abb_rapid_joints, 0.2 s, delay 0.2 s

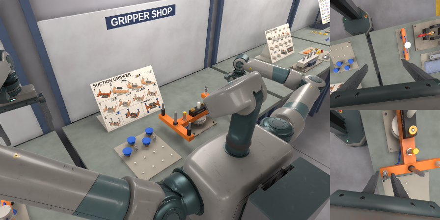R joints 91 81 -82 108 -87 98 -48, 480 -536 139, -1 0 -100, 97 -25 -1, 44. L joints -23 131 31 88 127 -92 18, 544 470 376, 0 0 -100, 0 100 0, 128. Torso joints 685. Base. Camera -193 397 887, 67 -44 -59, -56 -83 -2
T_ROB_R: MoveAbsJ [90.8,81.2,-82.2,108.1,-87.1,98.4,-48.5], vmax, fine, tool0;
T_ROB_R: g_MoveTo 43.7;
T_ROB_L: MoveAbsJ [-23.3,131.2,30.9,87.9,127.1,-91.9,18.2], vmax, fine, tool0;
T_ROB_L: g_MoveTo 128.0;
Set_torso [684.8];
Set_base [0.0,0.0,0.0];

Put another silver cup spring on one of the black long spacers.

T_ROB_R: MoveAbsJ [99.3,77.9,-83.4,108.6,-82.9,104.3,-48.6], vmax, fine, tool0;
T_ROB_R: g_MoveTo 46.7;
T_ROB_L: MoveAbsJ [-23.3,131.4,31.0,87.6,127.3,-92.1,18.1], vmax, fine, tool0;
Set_torso [682.6];
Set_base [0.0,0.1,0.0];
